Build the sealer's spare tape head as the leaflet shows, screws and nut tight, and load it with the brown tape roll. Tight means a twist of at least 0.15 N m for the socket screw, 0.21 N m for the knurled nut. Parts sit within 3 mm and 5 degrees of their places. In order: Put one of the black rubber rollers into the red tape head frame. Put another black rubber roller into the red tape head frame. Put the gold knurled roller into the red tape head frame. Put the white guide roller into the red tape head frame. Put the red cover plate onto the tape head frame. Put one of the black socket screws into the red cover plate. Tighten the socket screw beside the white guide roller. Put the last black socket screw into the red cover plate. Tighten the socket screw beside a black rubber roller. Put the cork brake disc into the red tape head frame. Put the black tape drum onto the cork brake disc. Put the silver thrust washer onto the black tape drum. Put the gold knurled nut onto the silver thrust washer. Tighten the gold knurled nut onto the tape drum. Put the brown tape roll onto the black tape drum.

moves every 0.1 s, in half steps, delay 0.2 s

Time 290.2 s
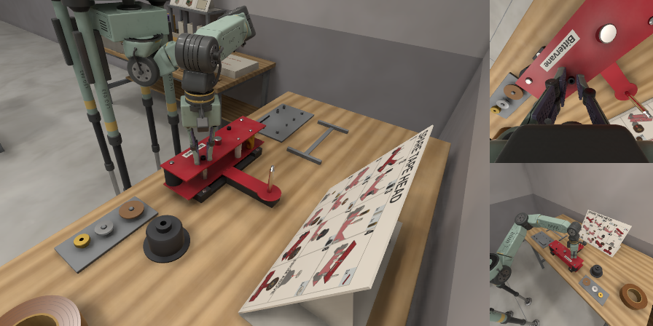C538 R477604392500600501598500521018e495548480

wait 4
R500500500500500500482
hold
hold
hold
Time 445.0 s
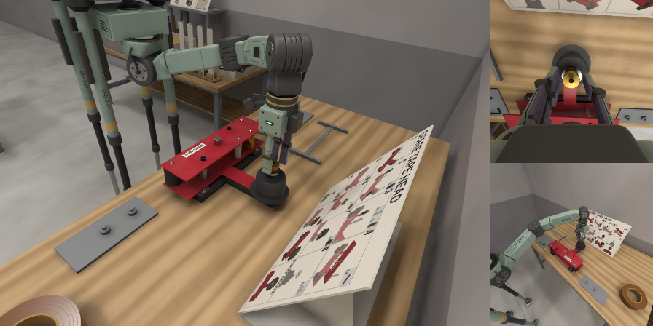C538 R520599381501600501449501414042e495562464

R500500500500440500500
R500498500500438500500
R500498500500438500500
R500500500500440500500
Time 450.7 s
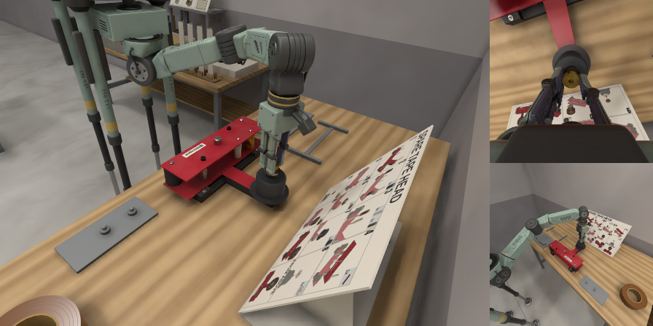C538 R520599381499600500582501558027e494557465

R500500500500578500500
R500500500500578500500
R500500500500580500500
R500500500500580500500
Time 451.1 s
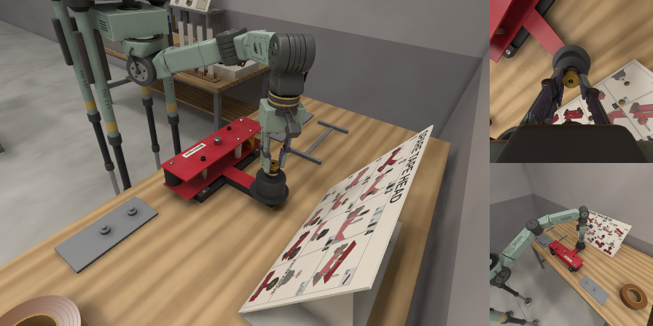C538 R520599381499600500600501506027e494559464

R498500499500578500500
R498500499500580500500
R500500500500578500500
R500500500500580500500
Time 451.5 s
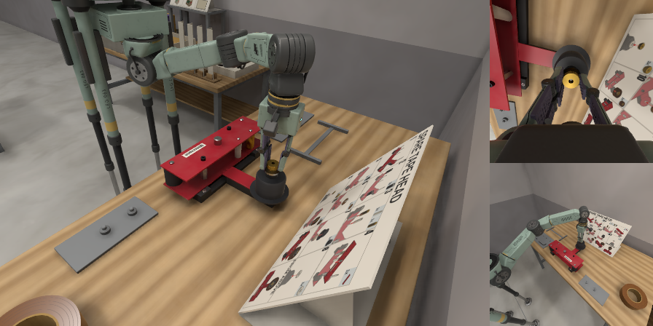C538 R520599381499600501585501448027e494560463

R500500500500580500500
R500500500500578500500
R500500500500578500500
R500500500500578500500
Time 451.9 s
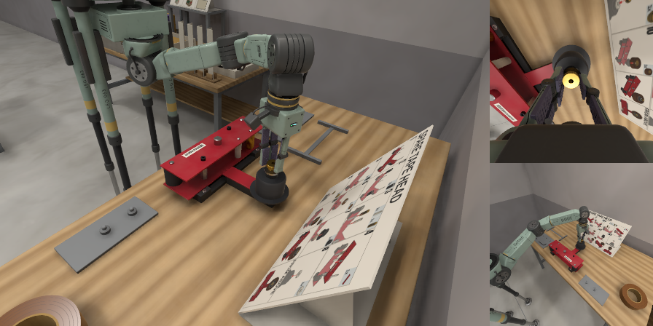C538 R520599380500600501548501412027e494561463

R500500500500578500500
R500500500500578500500
R500500500500578500500
R500500500500580500500
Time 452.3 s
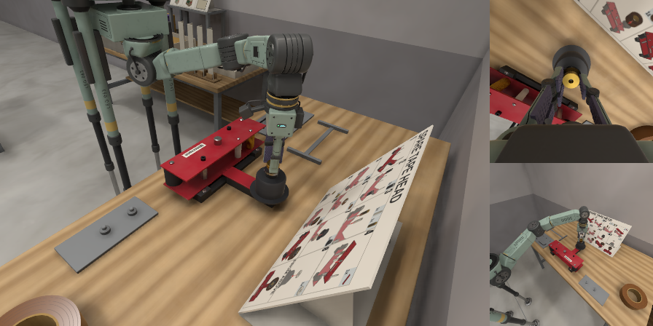C538 R520599380501600501483501401027e495562463

R500500500500580500500
R500500500500578500500
R500500500500560500500
R500500500500528500500
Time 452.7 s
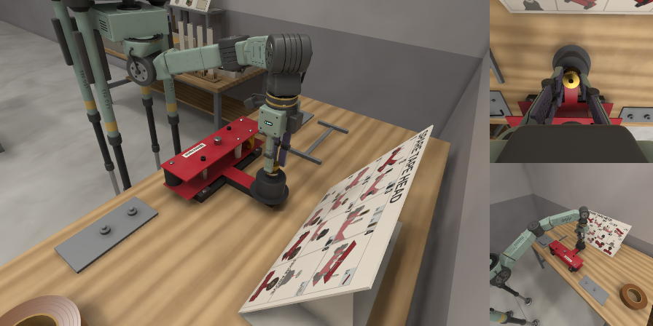C538 R520599380501600501435501424027e495563463

hold
hold
R500500500500500500515
hold
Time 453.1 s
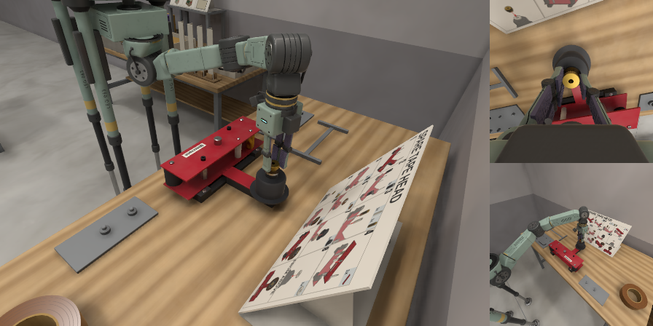C538 R520599380501600500422501438027e495563464

hold
hold
hold
hold
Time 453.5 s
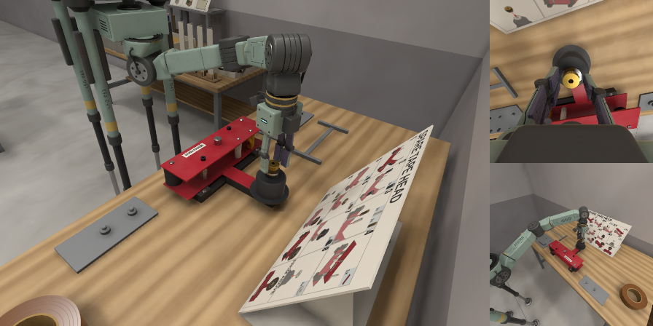C538 R520599380501600500422501438042e495563464

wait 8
R500500500500486500500
R500500500500462500500
R500500500500444500500
R500500500500440500500
R500500500500438500500
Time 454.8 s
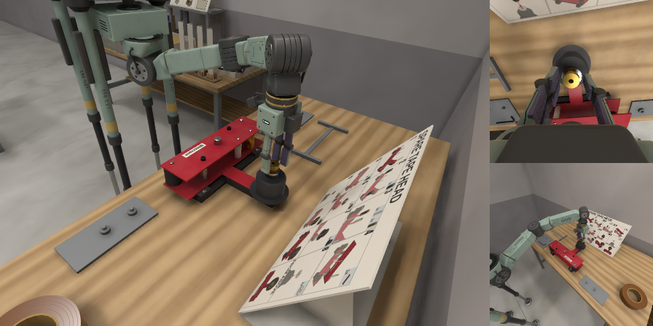C538 R520599381501600501439501421042e495563464

R500500500500440500500
R500500500500440500500
R500500500500440500500
R500500500500438500500
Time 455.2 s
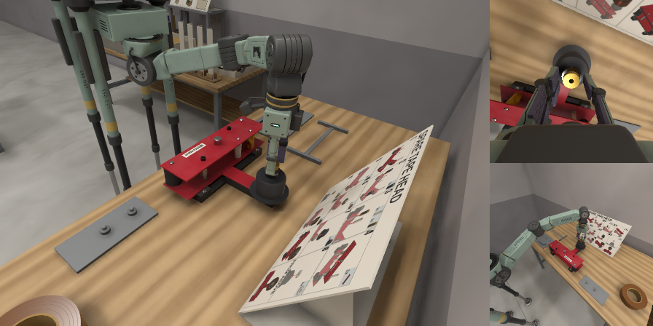C538 R520599381501600501481501402042e495562463

R500498500500440500500
R500498500500440500500
R500500500500438500500
R500500500500440500500
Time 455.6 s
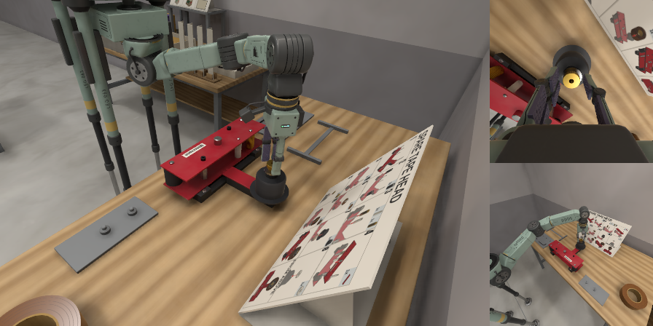C538 R520599381500600502522502402042e495561463

R500500500500438500500
R499500502500438500500
R499502502500440500500
R500500500500440500500
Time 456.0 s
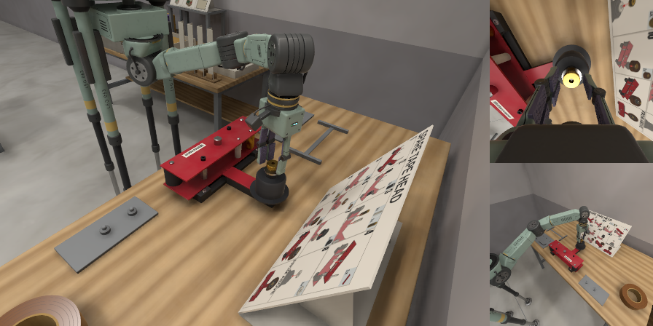C538 R520599381499600501568502427042e494560463

R501500498500440500500
R500500500500438500500
R500500500500438500500
R500500500500440500500
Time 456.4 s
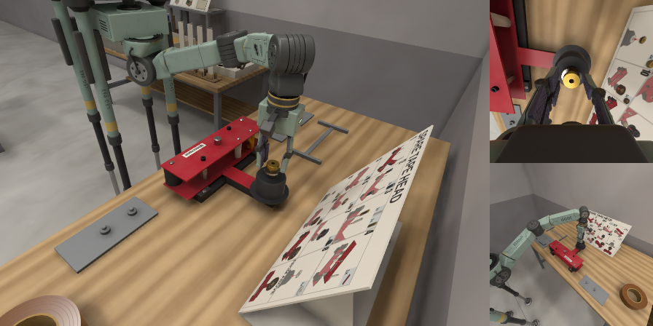C538 R520599381499600501594502465042e494560464

R500500500500438500500
R500500500500438500500
R502498501500440500500
R502500501500440500500
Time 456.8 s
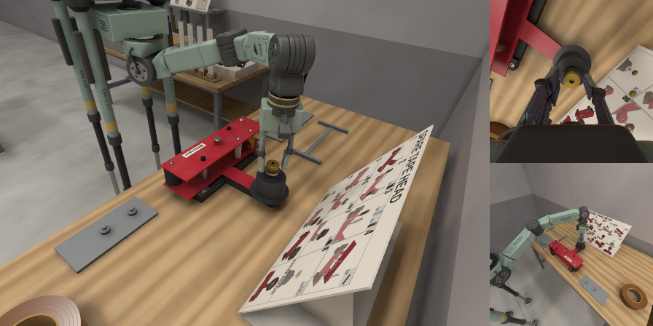C538 R520599381498600500599502511042e494559464

R500500500500440500500
R500500500500440500500
R500500500500454500500
R500500500500476500500
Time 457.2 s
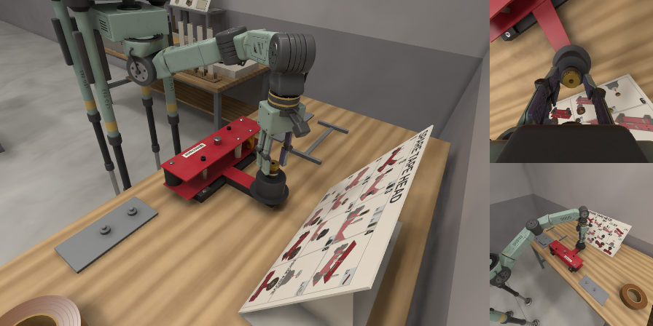C538 R520599381498600500587502549042e494558464

hold
hold
hold
hold
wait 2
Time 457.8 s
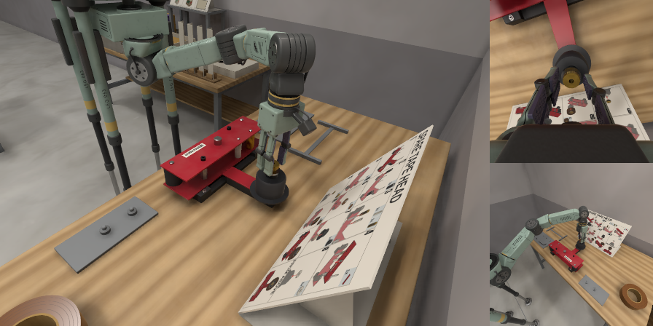C538 R520599381498600500578502562042e494557465

R498500499500500500460
R498500499500500500460
R500500500500500500460
hold
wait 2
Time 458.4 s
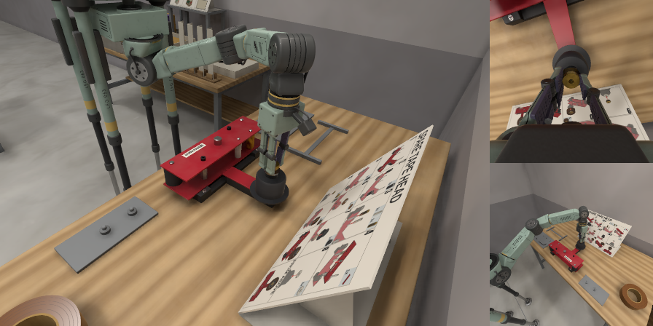C538 R520599381498600500578501562028e494557465

hold
hold
hold
R500500500
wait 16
R500500500500518500500
R500500500500550500500
